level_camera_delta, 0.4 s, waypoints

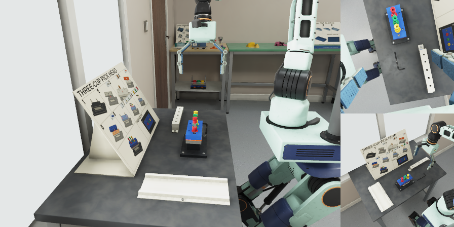R 111 226 937, -3 97 -26, -99 0 12, 138. Camera 1314, -1 38 93, 100 2 0

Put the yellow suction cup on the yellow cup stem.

R501498504500500500500
